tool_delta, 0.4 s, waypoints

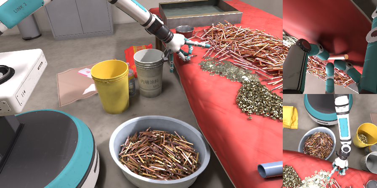R 212 472 916, 70 71 8, 11 -22 97, 16, tips 0 -16 132, 111 -36 131, 9 14 133, -9 13 133, -113 -37 129. Camera 928, -4 60 80, 100 7 0

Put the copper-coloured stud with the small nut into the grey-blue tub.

R505499505500500500484t500507501i502499498m496493500r505493500l501500500
